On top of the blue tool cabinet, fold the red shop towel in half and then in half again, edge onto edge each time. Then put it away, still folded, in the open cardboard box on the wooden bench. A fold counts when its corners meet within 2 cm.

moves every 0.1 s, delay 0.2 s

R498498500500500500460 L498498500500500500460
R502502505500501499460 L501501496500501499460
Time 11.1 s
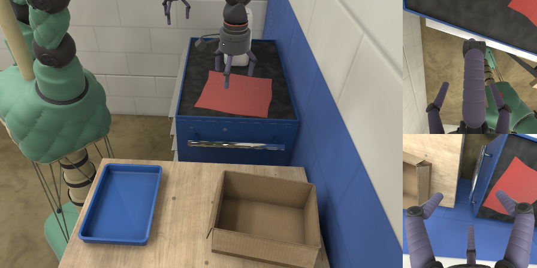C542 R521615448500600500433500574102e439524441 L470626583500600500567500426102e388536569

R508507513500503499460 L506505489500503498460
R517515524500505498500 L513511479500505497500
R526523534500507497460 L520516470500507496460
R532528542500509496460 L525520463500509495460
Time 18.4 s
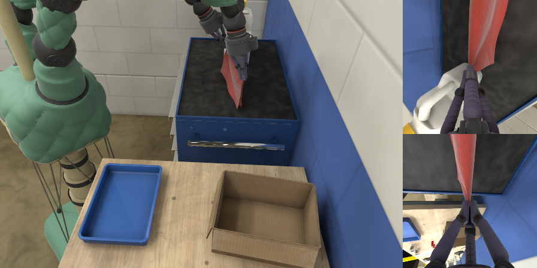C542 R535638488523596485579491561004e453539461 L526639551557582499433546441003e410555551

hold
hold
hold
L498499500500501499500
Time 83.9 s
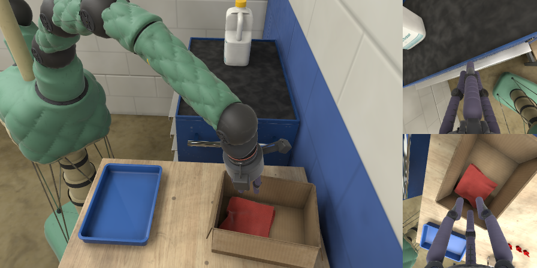C542 R529642371524595519575494434029e450552410 L468649527561579508502509400017e373538542

hold
hold
R505510495497506499471
R512522489493513499500
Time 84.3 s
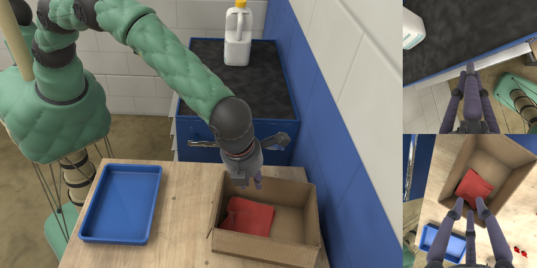C542 R529639370528594519575491434029e448550410 L468649527561579508502509400017e373538542

R520538482488520498500
R526547477484526498500e517530505
R529553474482529497500e521536505
R530554474481530497500
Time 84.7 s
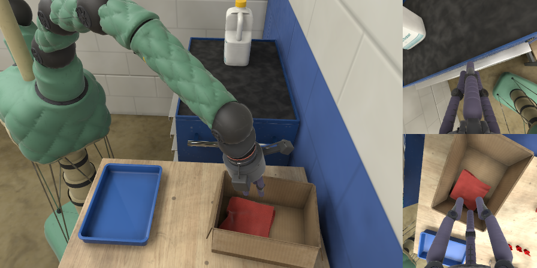C542 R532645367530595511568487427029e450553410 L468649527561579508502509400017e373538542

R529553476482528496500
R526553478484524496500
R521551480488519497500
R517547483491514497500
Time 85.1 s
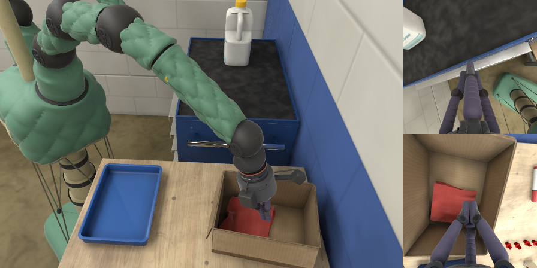C542 R541662359530594483542471414002e457565412 L468649527561579508502509400017e373538542

R512539485493510498500
R508531489495507498500
R504519493
R501509497
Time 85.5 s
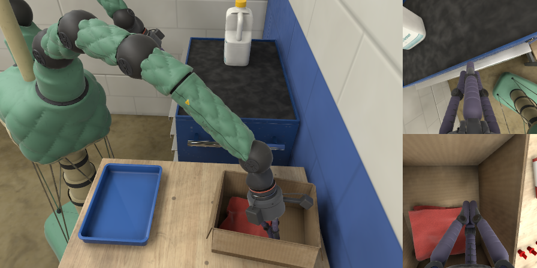C542 R547676354528591469527462412002e463581412 L468649527561579508502509400017e372538542

hold
hold
hold
R496503500
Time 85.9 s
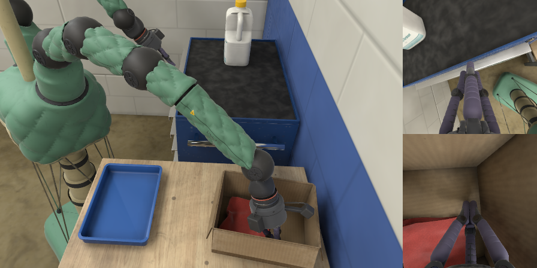C542 R549683352528589465522458412002e465587412 L468649527561579508502509400017e372538542

R494506500499500501500
R490506501
R488503502
R487499502
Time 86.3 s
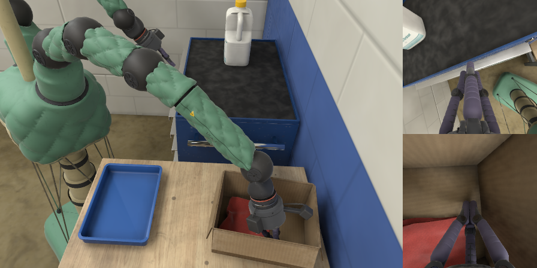C542 R548685352527589464523458412002e465587412 L468649527561579508502509400017e372538542

R486499502
hold
R494498501
R501494501
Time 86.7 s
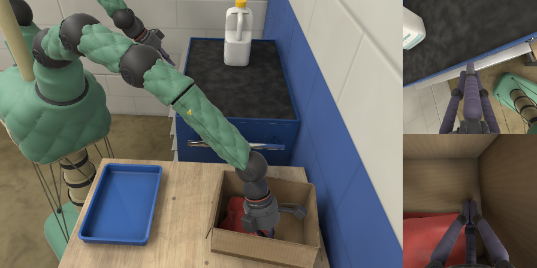C542 R545685352527589464523457412002e464585412 L468649527561579508502509400017e372538542

R505487501
R506475504
R503462508
R497451513
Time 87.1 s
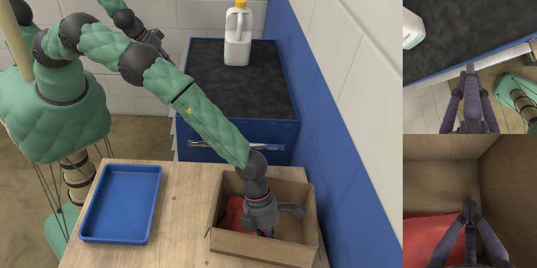C542 R545685352527589464523458412002e463584412 L468649527561579508502509400017e373538542

R492444516
R488441517
R487439517
R486439517
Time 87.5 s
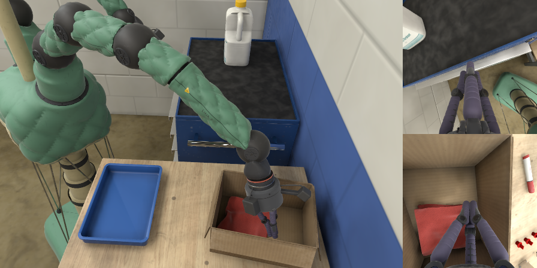C542 R545670356527589463523457413002e461574414 L468649527561579508502509400017e372538542

R486440516
R487446514
R489454512
R492469508
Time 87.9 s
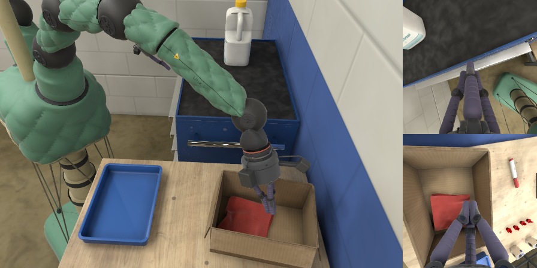C542 R541651361527589463523457413002e455558418 L468649527561579508502509400017e373538542

R496482504
hold
hold
hold
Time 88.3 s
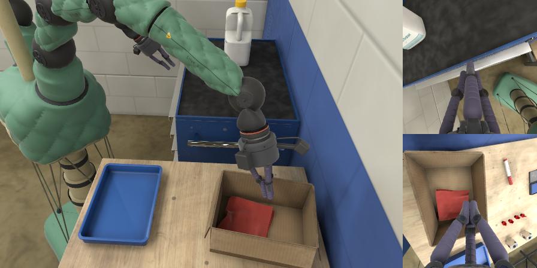C542 R539642364527589464523458412002e451550421 L468649527561579508502509400017e373538542

hold
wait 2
R489495504500497500540
R480492509500494501540
R471488513500491502540
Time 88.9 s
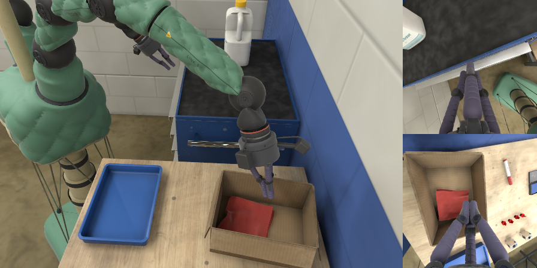C542 R539642364527589464523458412002e451550421 L468649527561579508502509400017e373538542

R465485516499489503540
R466486515499489503540
R471488513499490503540
R480492509
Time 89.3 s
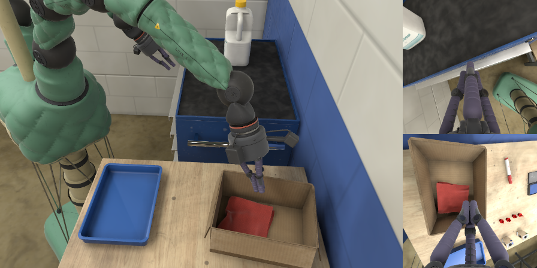C542 R533639367528590466531458415007e445544423 L468649527561579508502509400017e373538542

hold
hold
hold
hold
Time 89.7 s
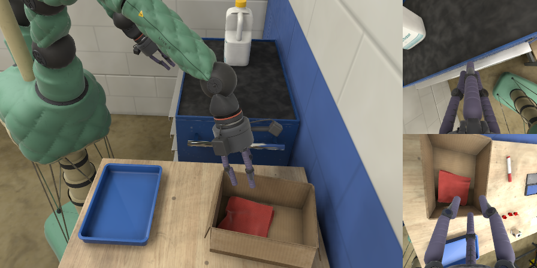C542 R526636370529590467539458418042e440538425 L468649527561579508502509400017e373538542

R498498500
hold
hold
hold
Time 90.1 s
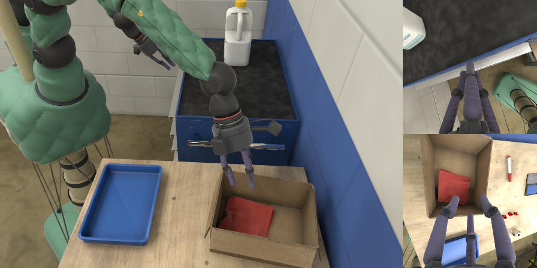C542 R525636370529590467539458418047e440538425 L468649527561579508502509400017e373538542

hold
hold
hold
hold
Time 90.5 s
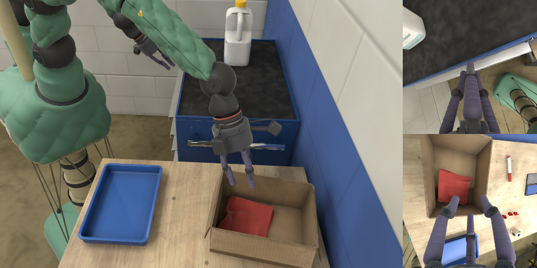C542 R525636370529590467539458418047e440538425 L468649527561579508502509400017e373538542

done
